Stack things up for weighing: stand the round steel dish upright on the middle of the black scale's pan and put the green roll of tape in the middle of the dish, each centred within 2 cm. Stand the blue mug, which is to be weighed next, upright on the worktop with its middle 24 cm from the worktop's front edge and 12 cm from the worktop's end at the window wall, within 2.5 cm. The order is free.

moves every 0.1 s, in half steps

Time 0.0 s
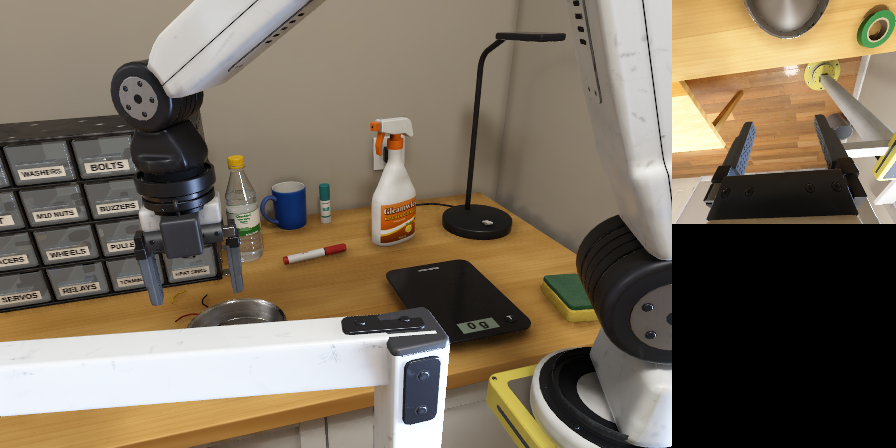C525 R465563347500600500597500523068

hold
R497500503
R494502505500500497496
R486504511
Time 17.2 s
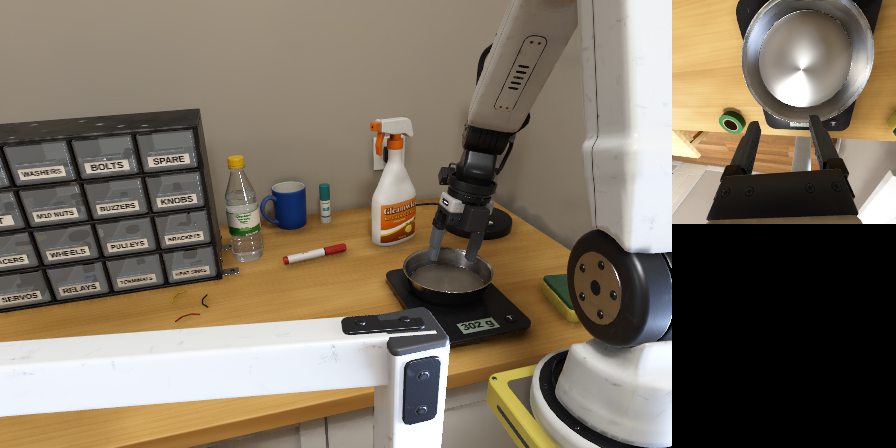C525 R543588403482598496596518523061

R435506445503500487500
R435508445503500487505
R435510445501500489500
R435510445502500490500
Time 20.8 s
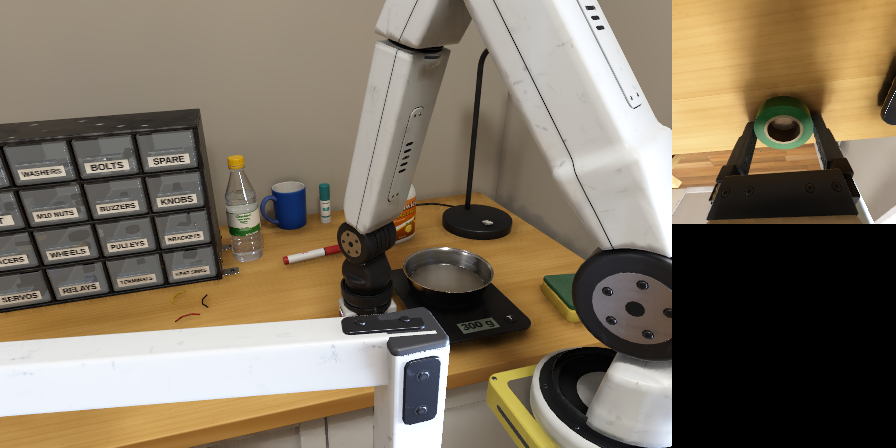C525 R509612374500600500597500524061

R500500500500500500495
R500500500500500500504
hold
hold
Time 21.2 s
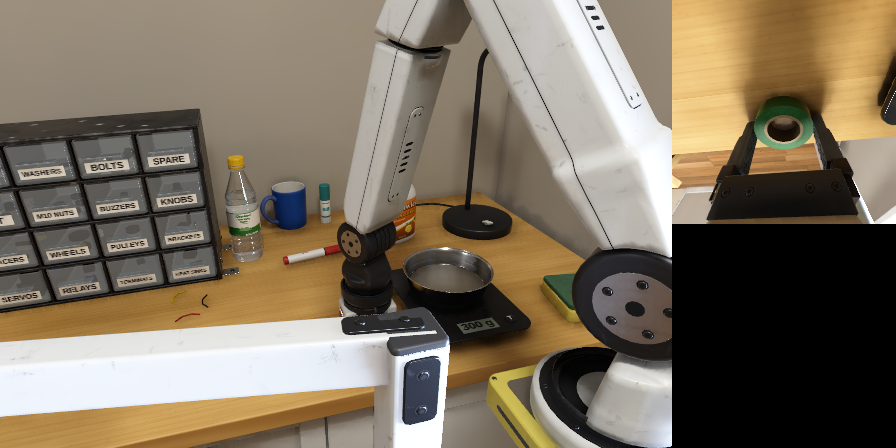C525 R510612374500600500597500524061

R500494500
R502488499
R502478499
R501470502
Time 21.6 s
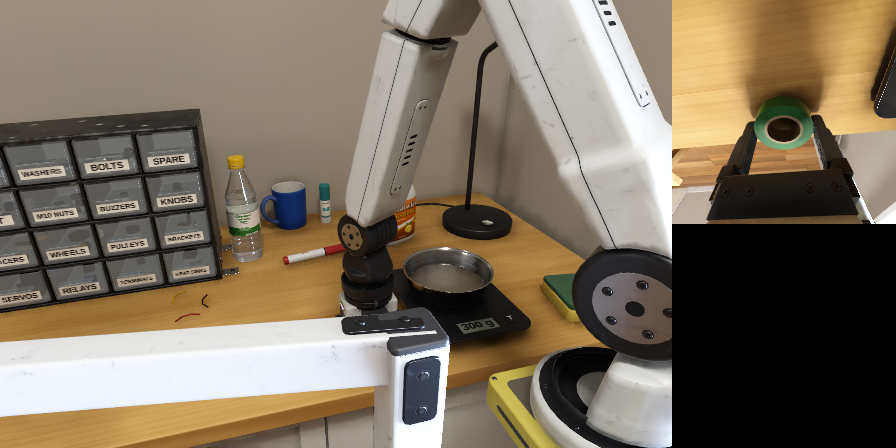C525 R510608374500600500597500524061

R504456505
R506446508
R514444517
R521448526
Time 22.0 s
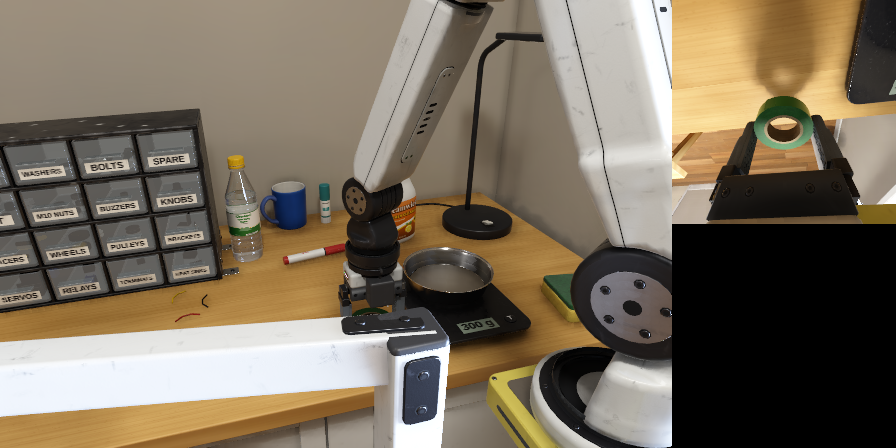C525 R512597377500600500597500524061

R529454536
R535460544
R540472547
R543484550
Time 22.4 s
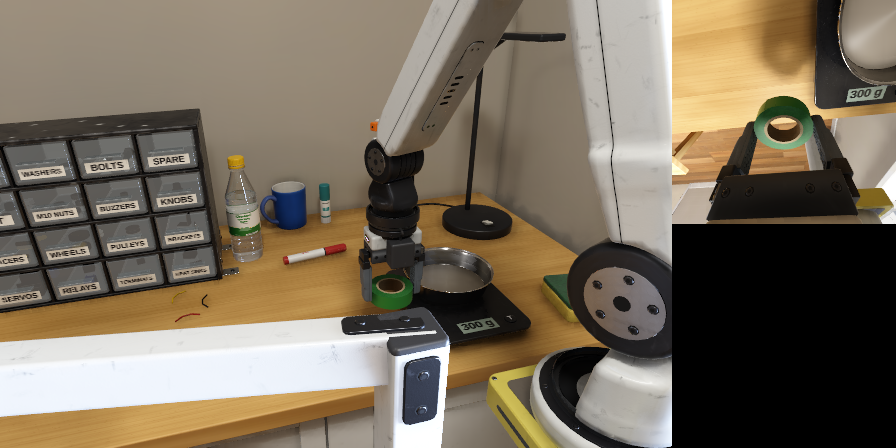C525 R520590386500600499597501524061

R546494550
R547498549
R546502548
R546504548
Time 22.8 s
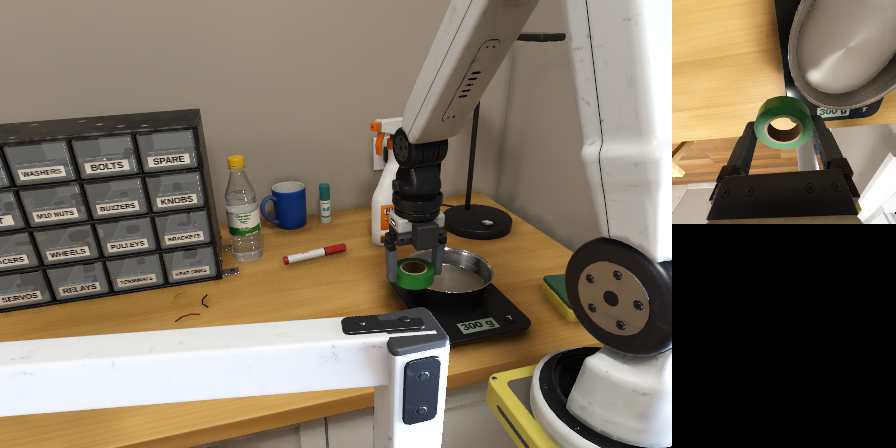C525 R529589395500600499597501524061

R547502549
R547500549
R549500551
R549502548
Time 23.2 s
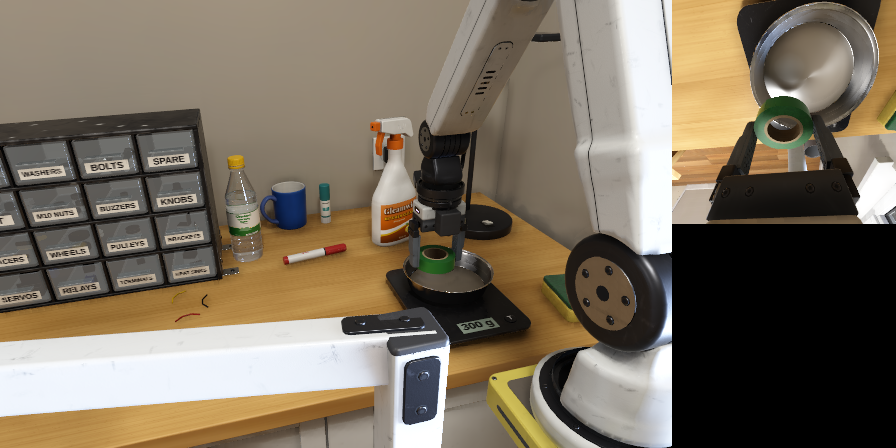C525 R540590407500600499597501524061

R542514543
R533526538
R519536526
R508538514
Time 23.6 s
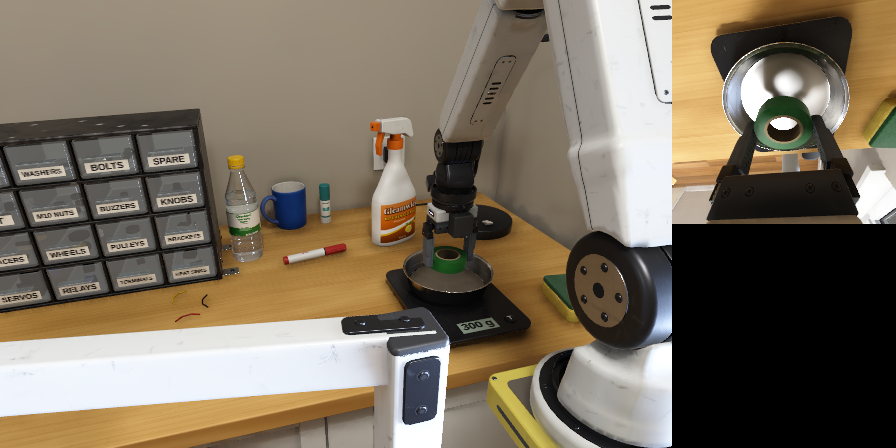C525 R546596414500600499597500524061

R502536506
R500528503
R500518500
R500512500
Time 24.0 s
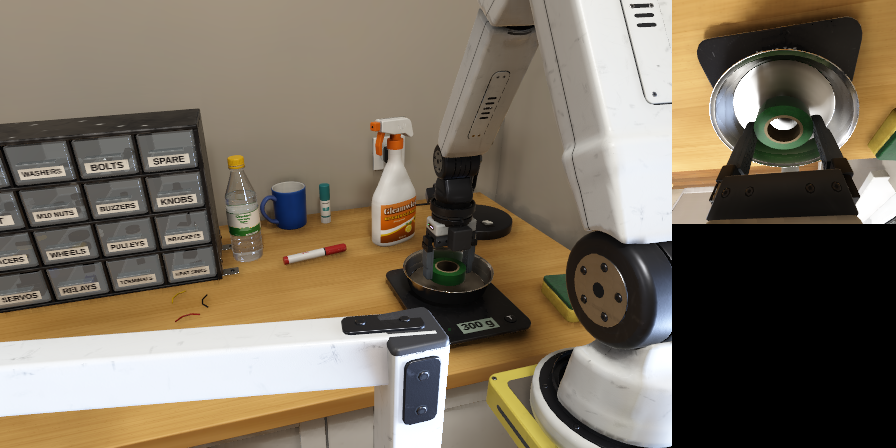C525 R546601415500600500597500524061

hold
hold
hold
R500502500
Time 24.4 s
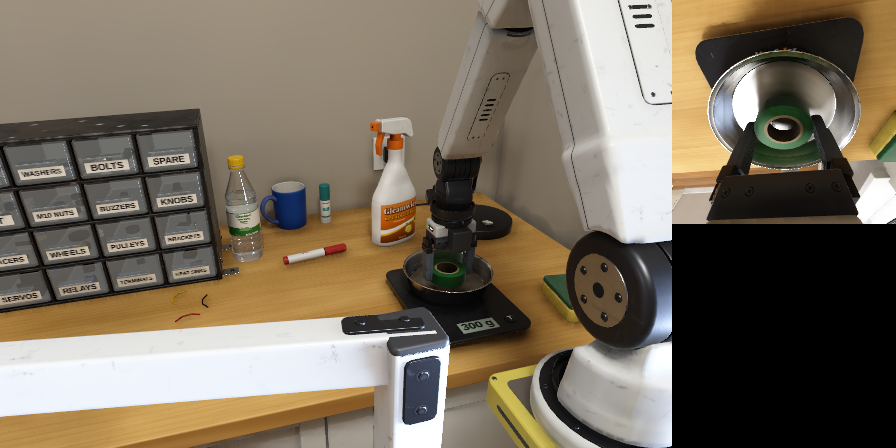C525 R546601415500600500597500524061

R500506500
R500512500
R500514500
R500512500
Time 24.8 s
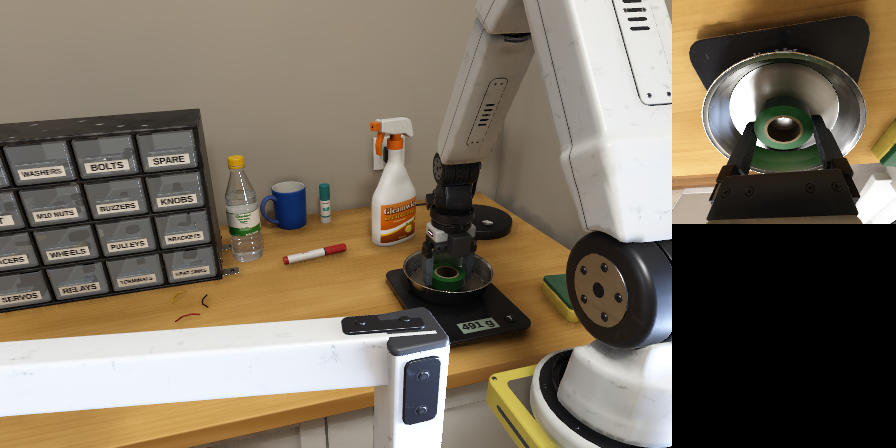C525 R546604415500600500597500524061

hold
R502508499
hold
hold
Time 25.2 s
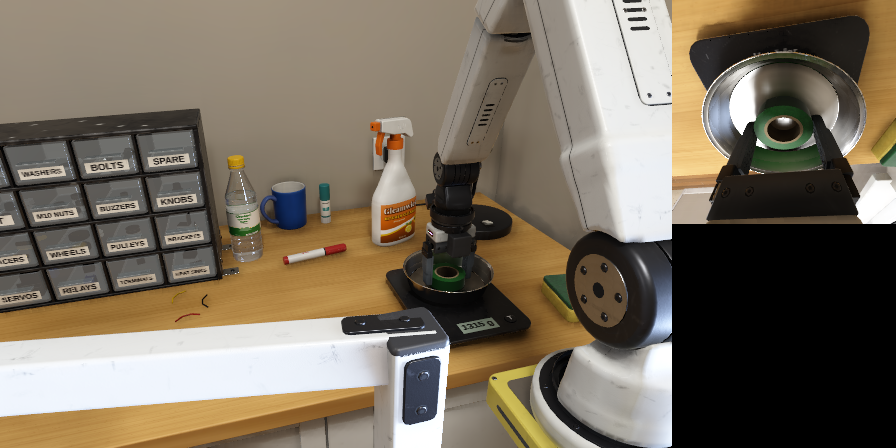C525 R546604415500600500597500524061

R500504500500500500514
R500502500
hold
hold
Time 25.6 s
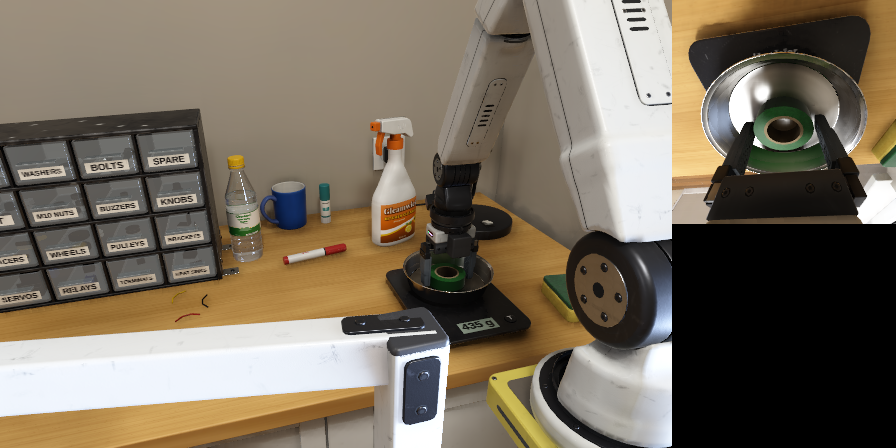C525 R546604415500600500597500524068

hold
hold
hold
R500492500
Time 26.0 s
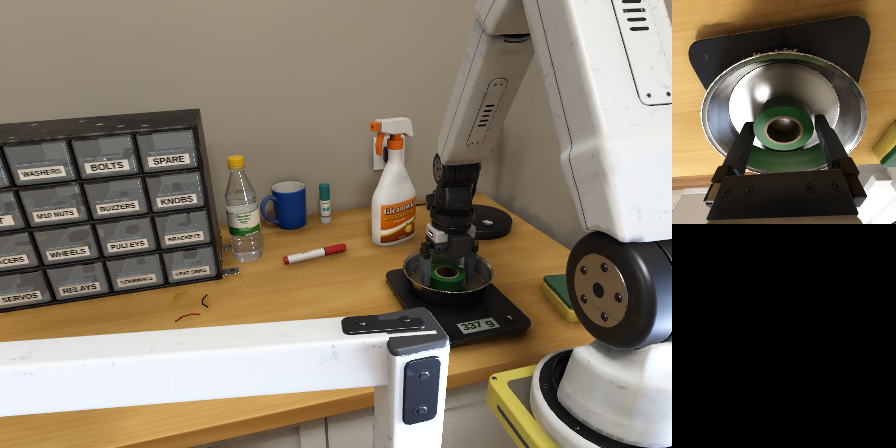C525 R546604415500600500597500524068

R502484499
R500472500
R500460500
R498454501
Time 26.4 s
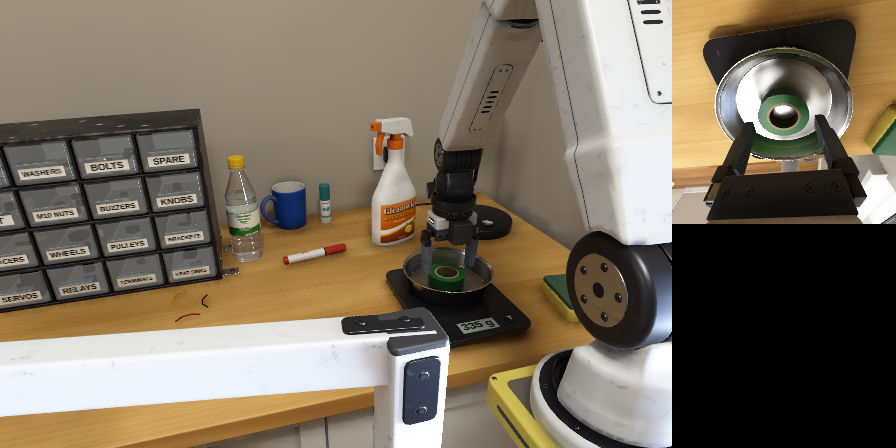C525 R546597415500600500597500524068

R498456501
R498466501
R500478500
R500490500
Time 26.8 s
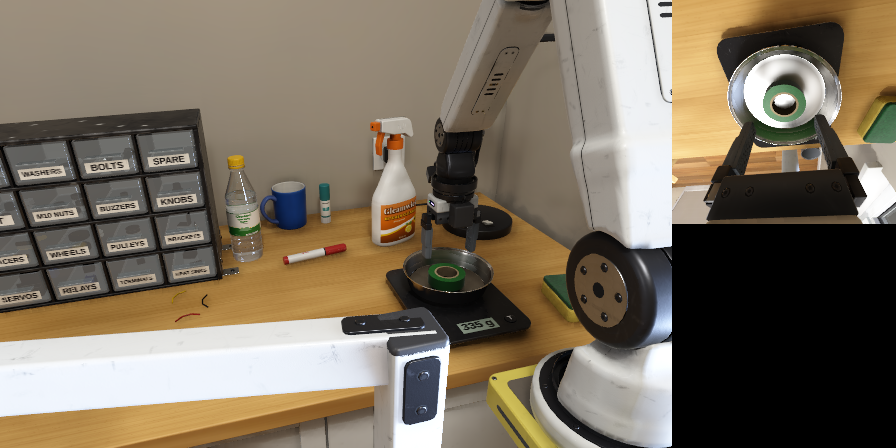C525 R546591415500600500597500524068

hold
hold
R496498501503500500500
R490494503
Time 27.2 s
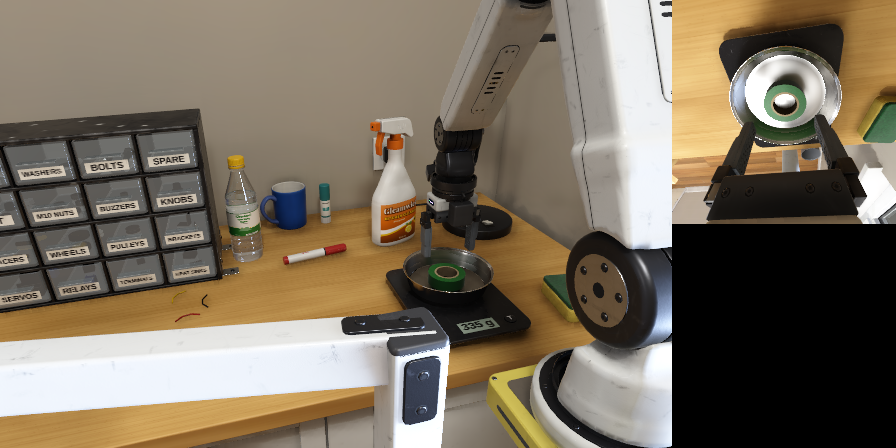C525 R546590415500600500597500524068

R478490510507498502500
R468488518511496504494
R456484525515494503500
R447478530518492503491
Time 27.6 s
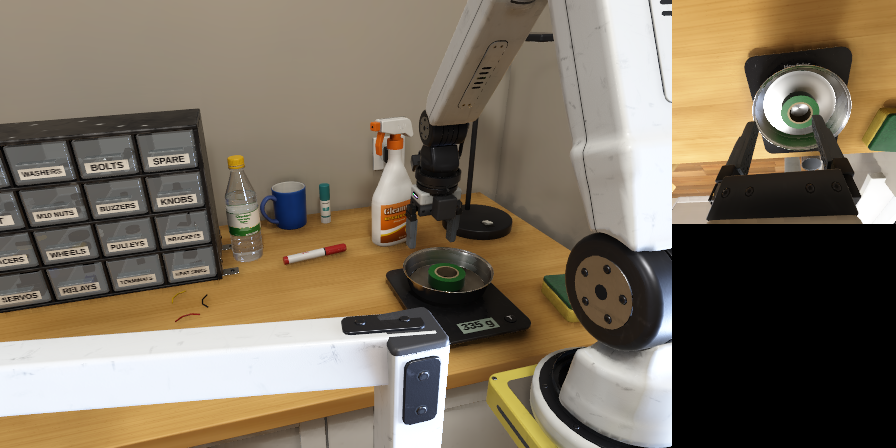C525 R538587419498600509596500527058

R440476538521492506500
R437476543522492508496
R437478546522492508500
R439482549522492508496
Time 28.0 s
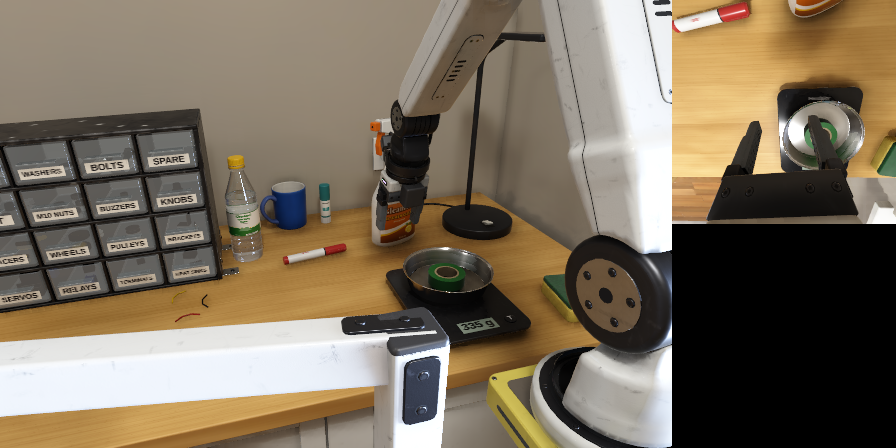C525 R525582428491596525595500533050

R440484553521494506500
R440486556521494506495
R441484560519492508500
R445484562518492509496
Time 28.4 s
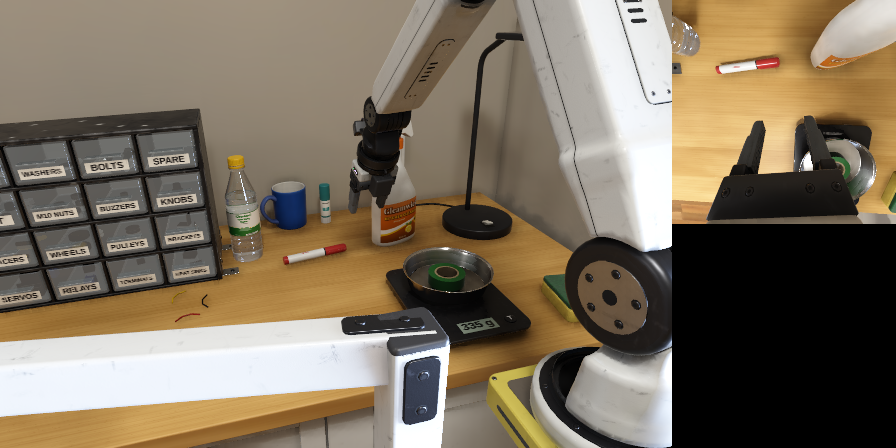C525 R512579441485591538593500537041

R448484563518494509500
R452486565519494508497
R454492568518496506500
R457496571516498507496
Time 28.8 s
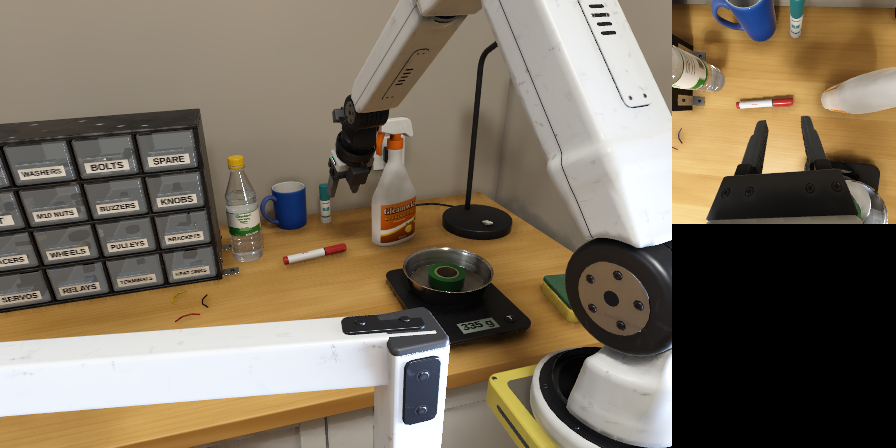C525 R502576455479585548591500541034

R459498574518498509500
R462500571519498508497
R465502572519500508500
R468502572518500509500
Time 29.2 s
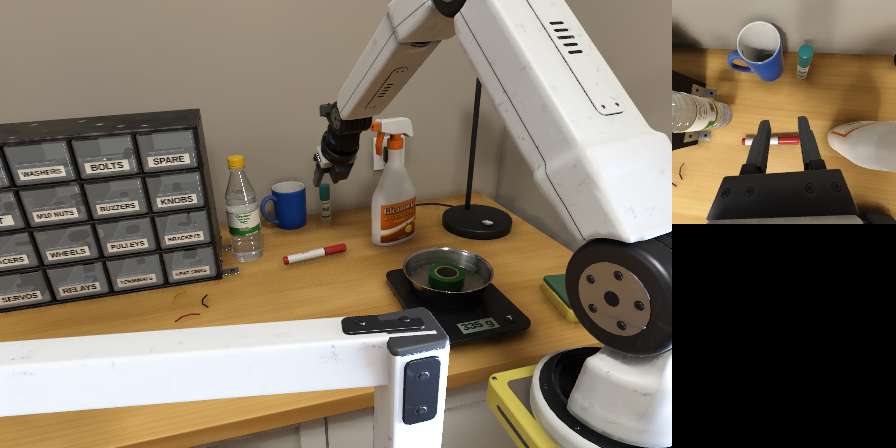C525 R494577471473576559591500541031

R469502574516500507500
R469504574515500506500
R468506569512500506500
R472512564508500504503
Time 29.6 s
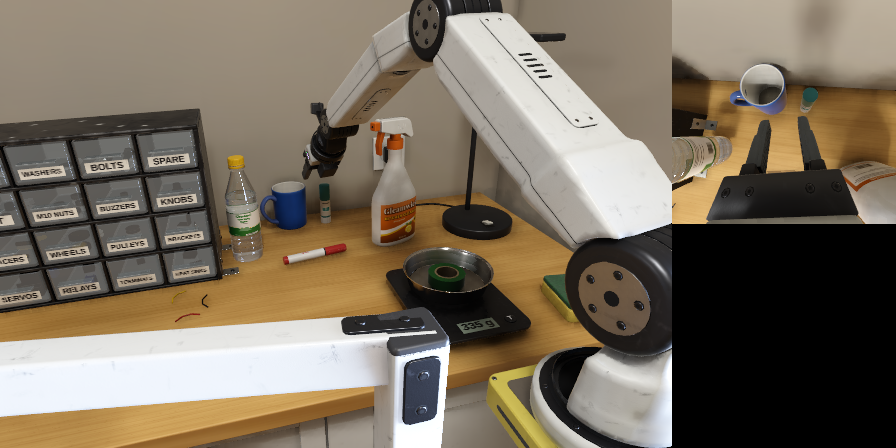C525 R488577484470570565591500541031

R474516554505500503500
R480520545504500502496
R484518534
R487516526
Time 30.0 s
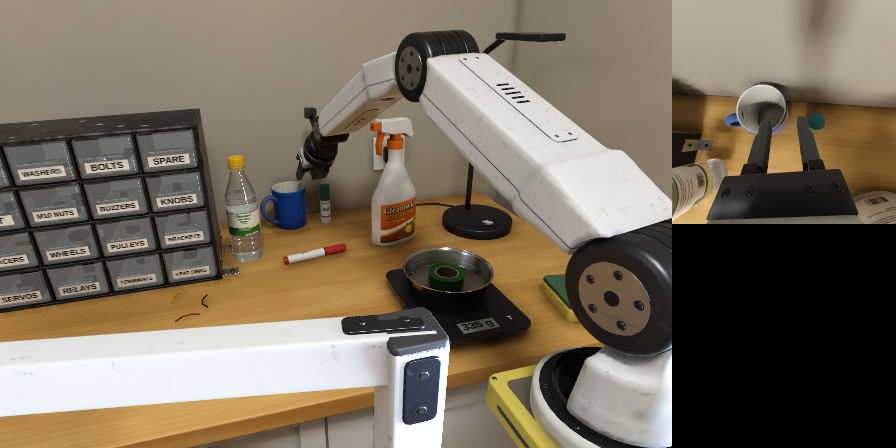C525 R483582495470567567591500541029

R493512516
R495508509
hold
R500502500
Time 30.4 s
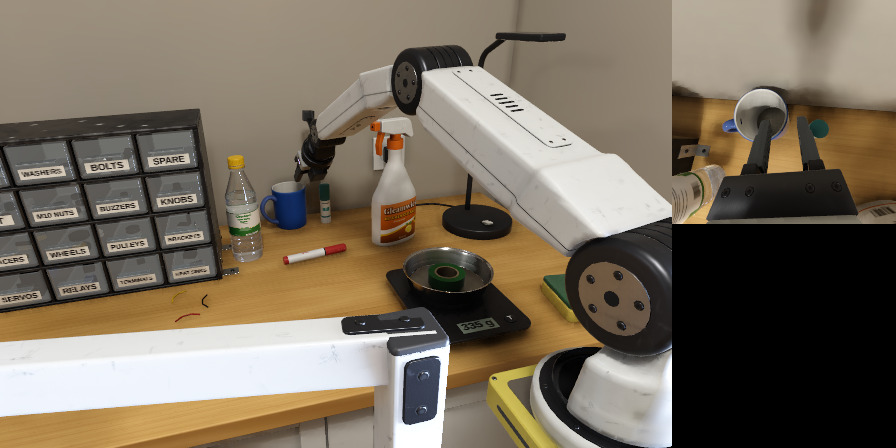C525 R482583497470567567591500541029

hold
hold
R498502504
R498506507
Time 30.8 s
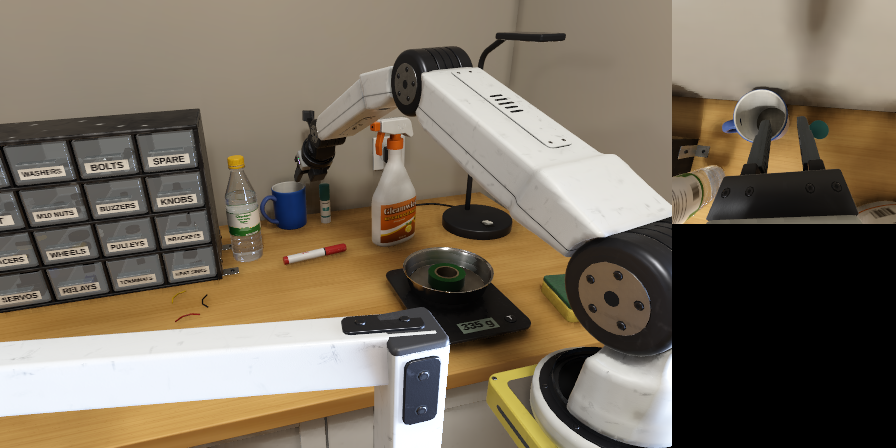C525 R482583497469567568591500541029

R493514511
R490518516
R489520519
R493522516
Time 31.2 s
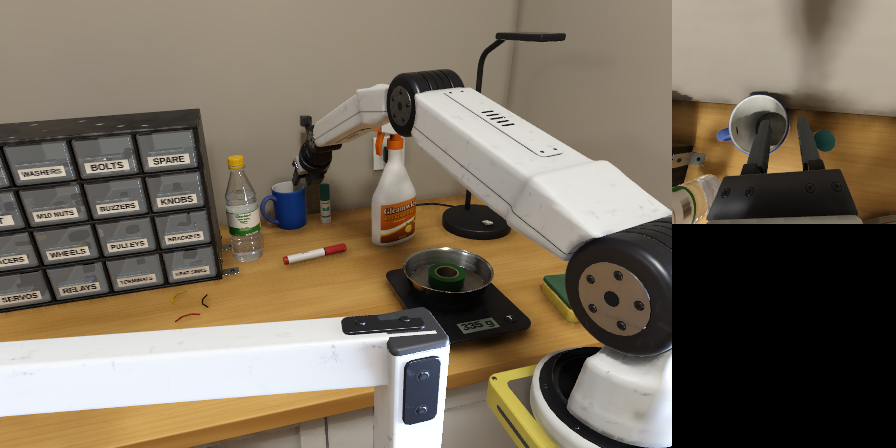C525 R480587501470567567591500541029

R493524516
R493524516
R494520512
R498516510
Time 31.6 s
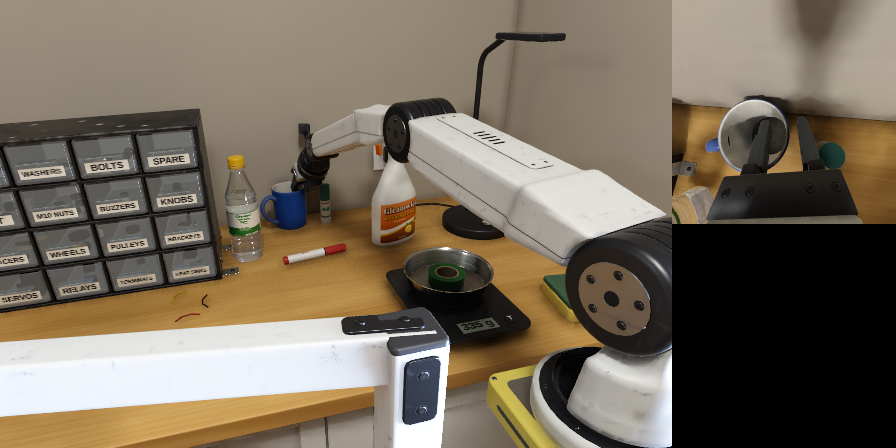C525 R479592504469567567591500541029

R498512507
R498508504
R498504501
hold
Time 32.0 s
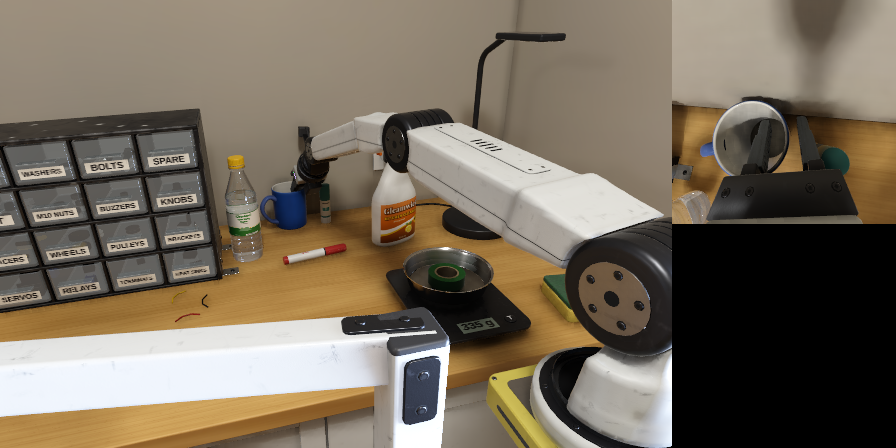C525 R479593504470567567591500541029

hold
hold
R500500500501500502471
hold
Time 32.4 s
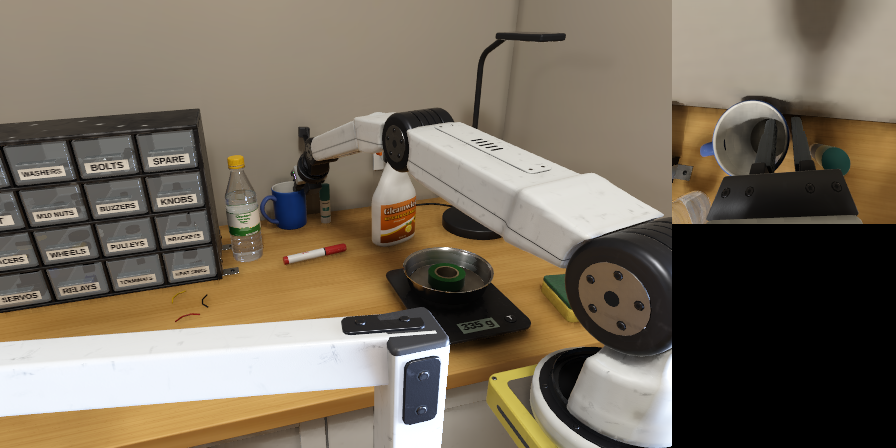C525 R478593504469567568591500541009

hold
R501500502
hold
hold
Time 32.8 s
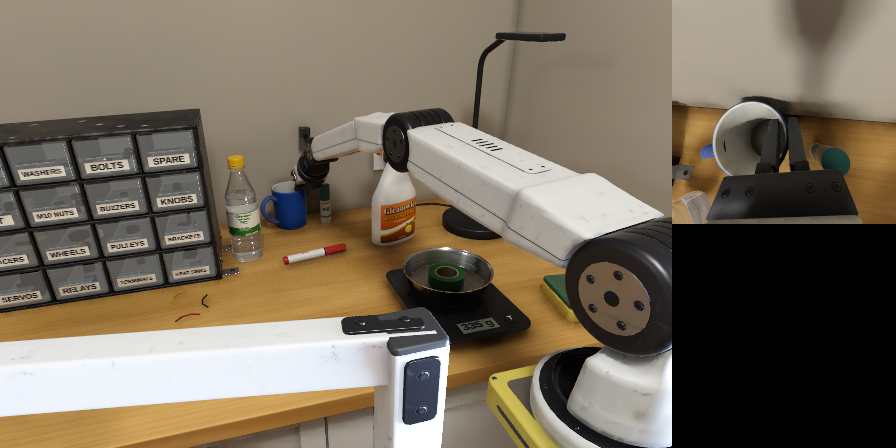C525 R479593504469567568591501541009

hold
hold
R500496500
R500494500
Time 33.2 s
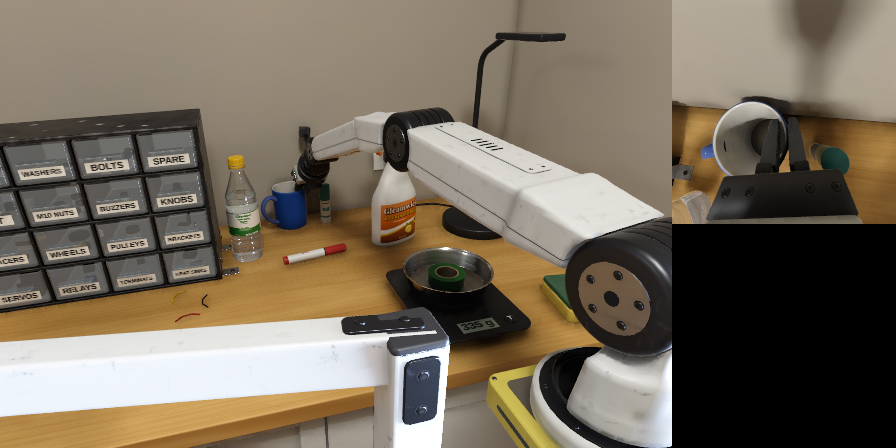C525 R479593504469567568591500541009

R502486499
R502480496500500500500
R502476493
R502478490
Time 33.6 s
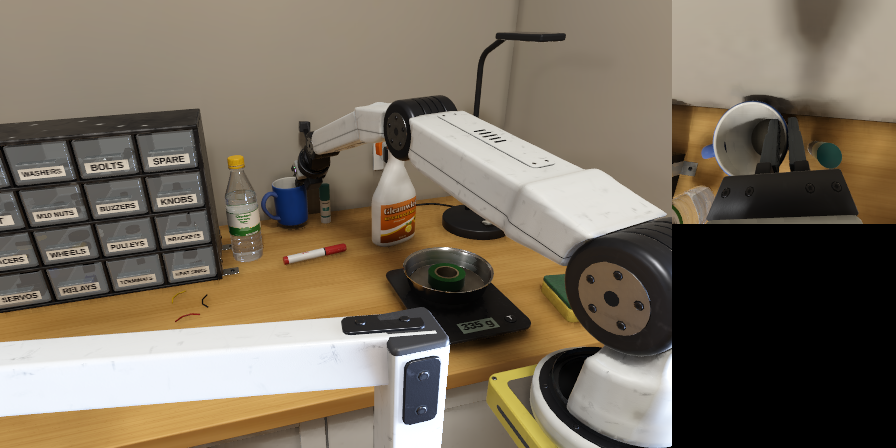C525 R479590503470567568591500541009

R502484490
R501490494
R500496497
hold
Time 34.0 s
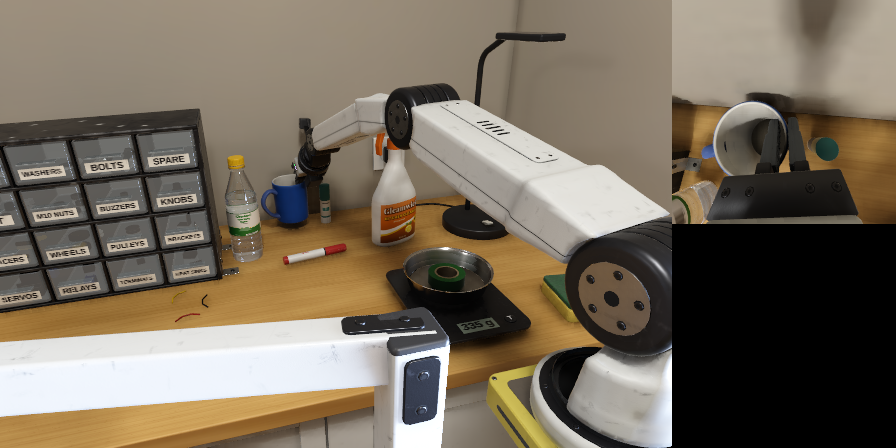C525 R480588502469567568591500541009

hold
hold
R502496496
R502496490
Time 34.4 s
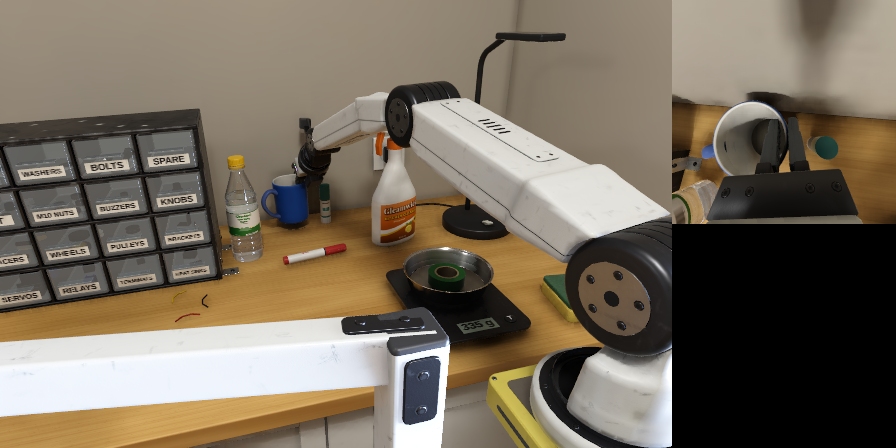C525 R480588502469567568591500541009

R506492482498498501500
R507486474498496501500
R511482466500494500500
R513482456500492500500
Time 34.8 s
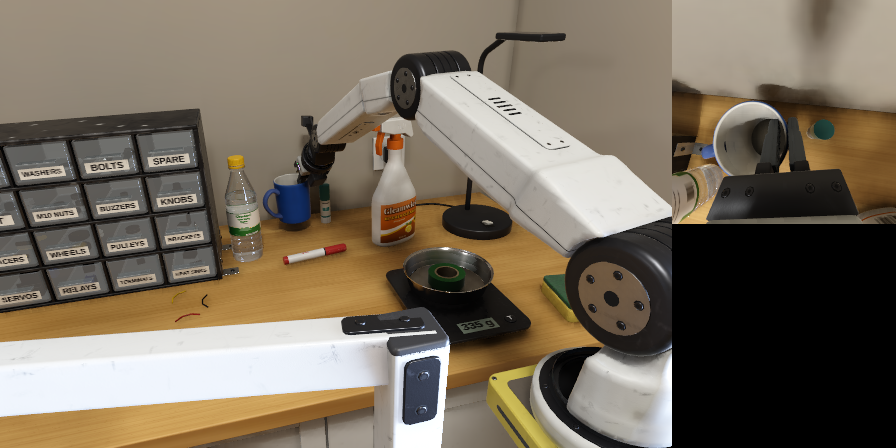C525 R482585495467567567589500545009

R516480446500490500500
R516478443498490501500
R514480450498490501500
R513484459500488500500
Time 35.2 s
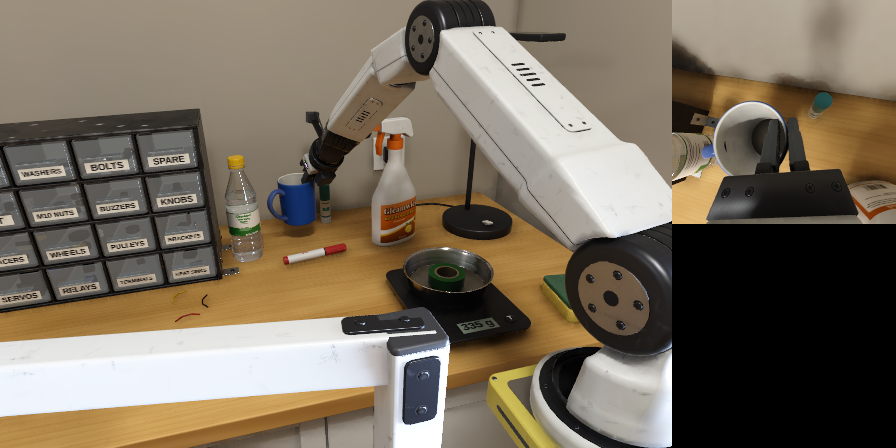C525 R485581484462567564586500551009

R514488460501488502500
R516486459501488502500
R516486456500488500500
R518484452500488500500
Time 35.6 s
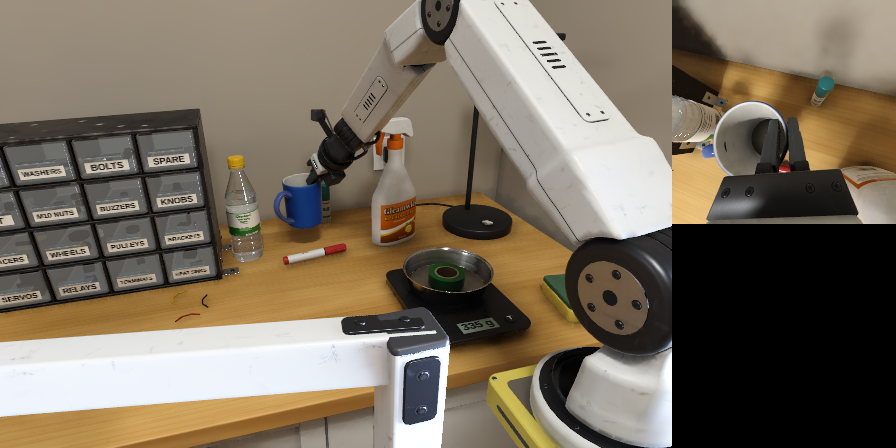C525 R488579475457567560581500558009

R521482447498492501500
R524480444498496501500
R529482446500496500500
R533484448
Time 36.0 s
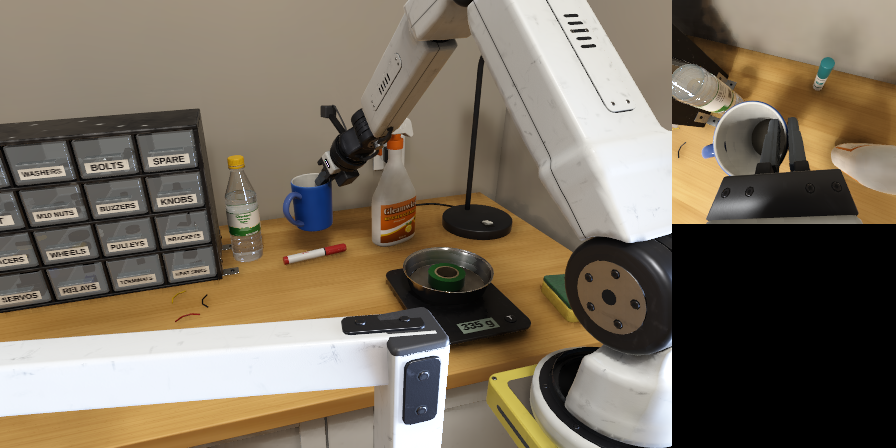C525 R494575464454567559579500562009

R537484450
R541484452
R543484455
R545486461
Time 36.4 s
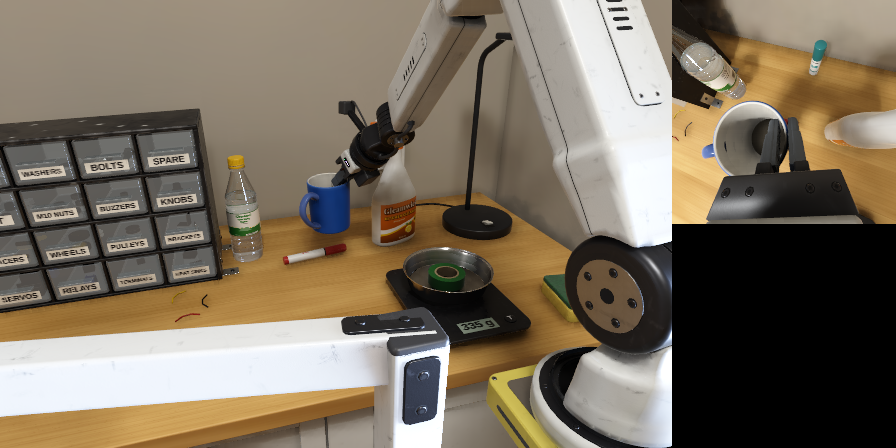C525 R503572454454567559579500562009

R549488465498502501500
R554490472498504501500
R559490478500506500500
R561492479500508500500
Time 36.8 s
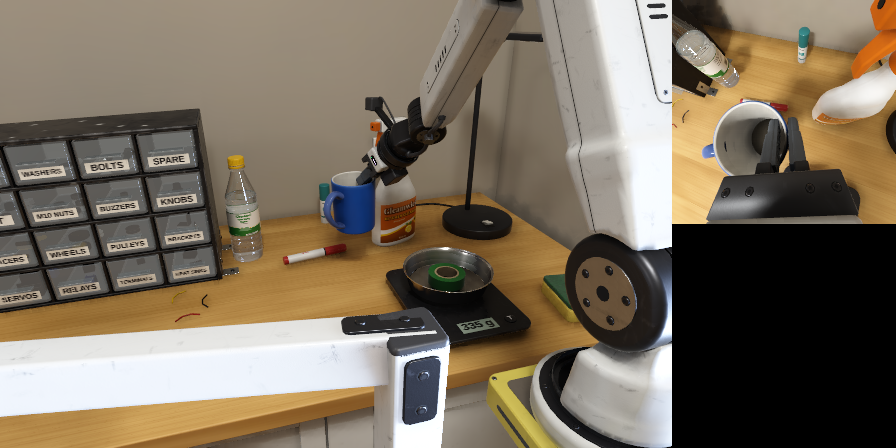C525 R513570449456567560580500560009

R559492481500508500500
R561494484500508500500
R562496488498510501500
R562498491498510501500
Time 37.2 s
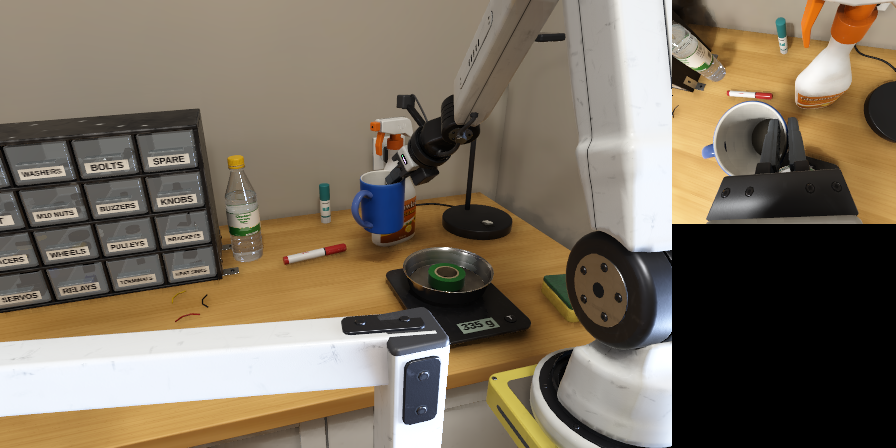C525 R528569445460567562584500554009

R562498494500508500500
R563500495500508500500
R564500500501508502500
R562500501501508502500
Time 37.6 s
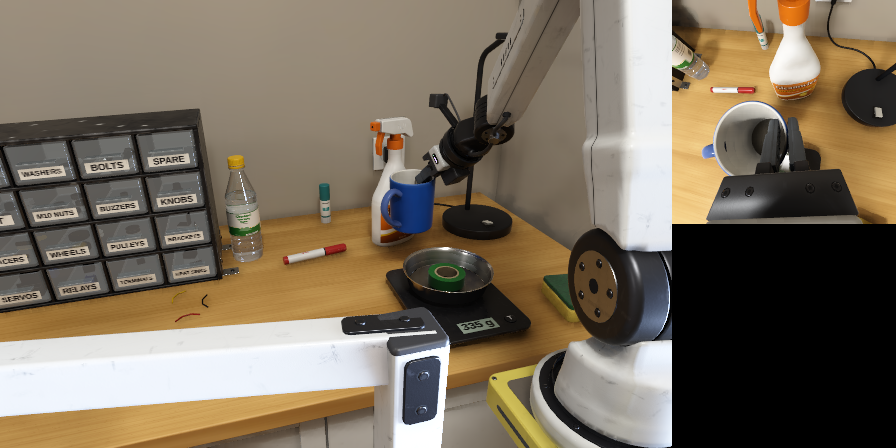C525 R540569444463567565587500549009

R561500499498508501500
R562500501498508501500
R564500503500508500500
R563500505500508500500
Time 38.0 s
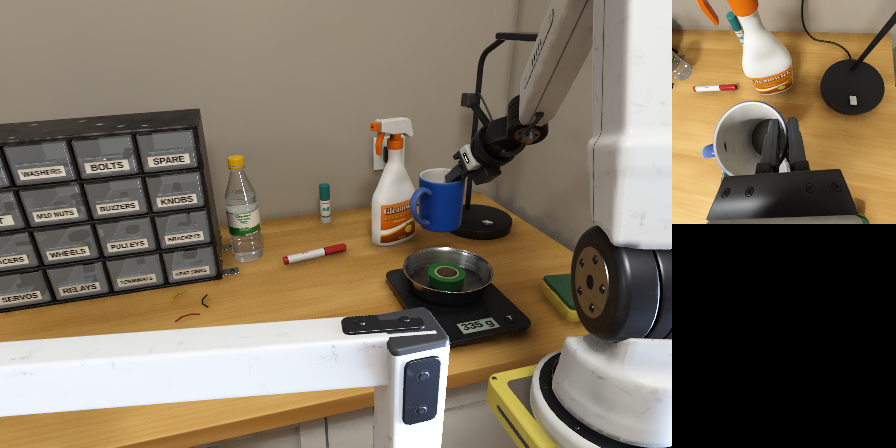C525 R555569445468567567590500544009

R562500507500508500500
R562500507500508500500
R563502505500508500500
R562504504498510501500
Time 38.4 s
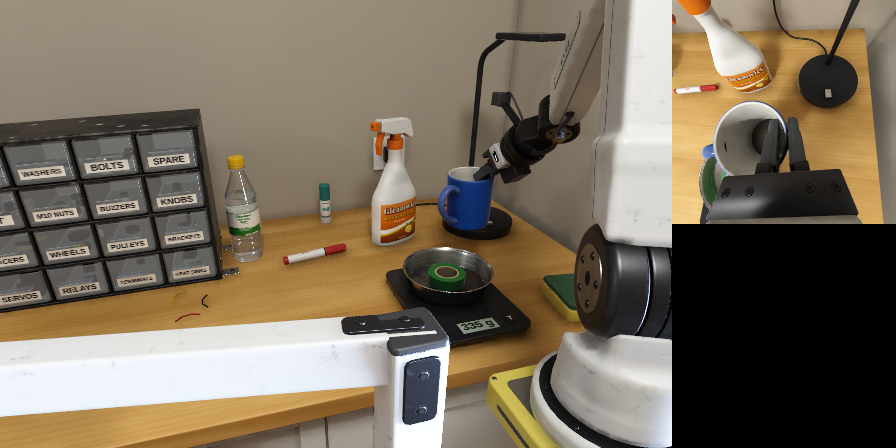C525 R569569446472567569592500538009

R562504504498510501500
R562504504500508500500
R562506504501508502500
R561514505501510502500
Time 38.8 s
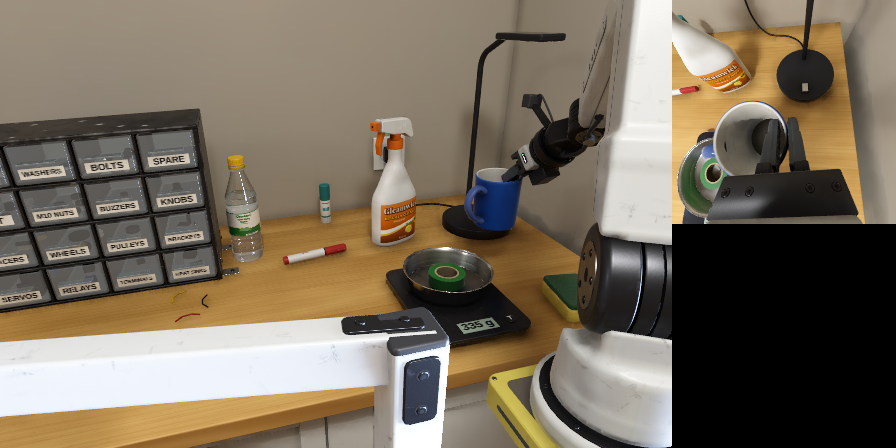C525 R582571447476567570595500532009

R561518505500512500500
R555524505500510500500
R551528503500510500500
R545534502498508501500
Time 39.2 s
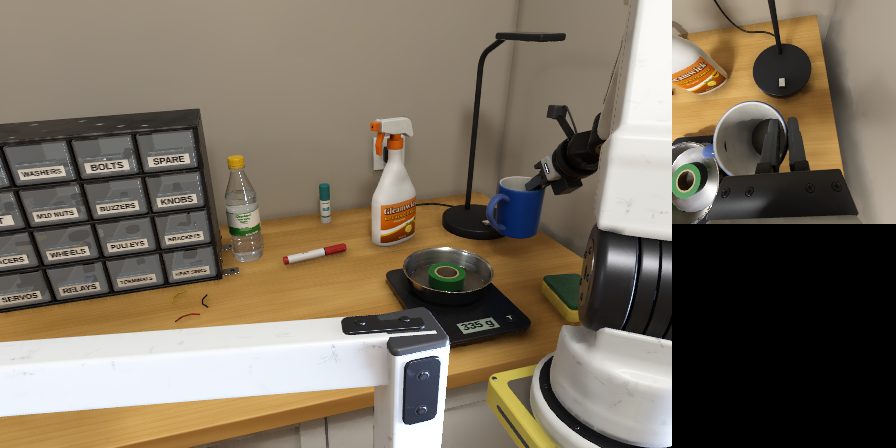C525 R594576448482567572597500525009

R537540501498504501500
R526542500500502500500
R517540499
R512534498
